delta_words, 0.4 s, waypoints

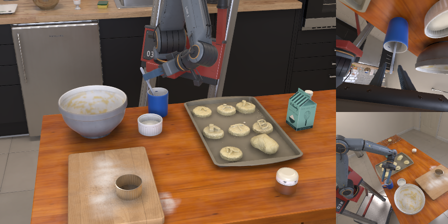R -63 641 1524, -66 50 56, -64 1 -77, 42. Camera 798, 0 46 89, 100 0 0

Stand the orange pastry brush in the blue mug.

R right 31 up 42 near 26 tipaway 0
